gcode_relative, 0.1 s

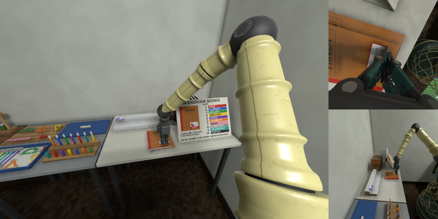R 651 -335 43, -3 1 -100, -95 31 4, 0. Base. Head -29 28. Camera 130 -45 607, 77 -43 -47, -48 -88 0

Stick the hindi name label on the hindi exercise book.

G91 G1 X-0.1 Y0.2 Z-1.2 A0.0 B0.0 C0.0 S1.4
